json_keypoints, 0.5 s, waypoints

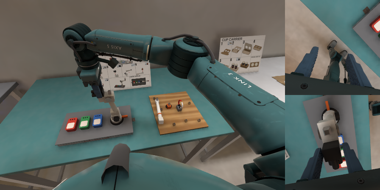R 471 106 242, 0 0 -100, -100 0 0, 39. L 310 420 248, 0 0 -100, 52 -85 0, 55. Base. Head -10 45. Camera 110 -14 557, 70 -12 -71, -17 -99 0
{"right": {"points": [470.7, 105.6, 362.1, 500.7, 106.0, 242.2, 441.9, 105.9, 242.0]}, "left": {"points": [309.7, 419.9, 367.6, 329.4, 387.8, 247.7, 290.6, 451.5, 247.5]}, "base": [0.0, 0.0, 0.000], "head": [-0.169, 0.787]}

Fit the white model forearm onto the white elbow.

{"right": {"points": [471.4, 42.9, 396.9, 491.7, 55.1, 275.3, 433.8, 33.8, 279.2]}, "left": {"points": [309.6, 420.0, 367.7, 329.2, 387.8, 247.9, 290.5, 451.6, 247.6]}, "base": [0.0, -0.1, 0.000]}
